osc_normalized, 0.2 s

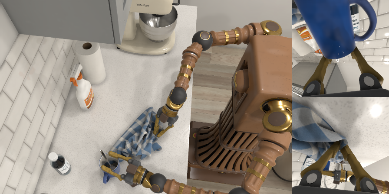R 493 253 19, 31 50 -81, -85 53 0, 4. L 670 440 107, 96 -27 -1, 27 96 1, 44. Camera 487 723 1118, 7 -51 -86, -99 -14 0

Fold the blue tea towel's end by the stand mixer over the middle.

[0.002, -0.008, 0.000, 0.000, 0.000, 0.000, 0.88, 0.000, 0.000, 0.000, 0.000, 0.000, 0.000, 0.08]
